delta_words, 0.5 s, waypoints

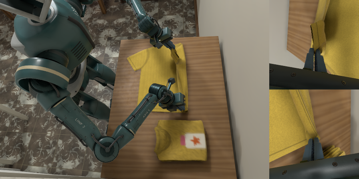R 87 881 321, 50 86 -5, 86 -50 -8, 3. L 69 823 646, 57 82 -5, -81 58 7, 5. Base. Camera 921, -14 89 44, 99 16 0

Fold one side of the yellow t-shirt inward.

R right 14 up 10 near 1 tipleft 2 close 1 L right 47 up 41 near 9 tipleft 1 open 2 B500500500
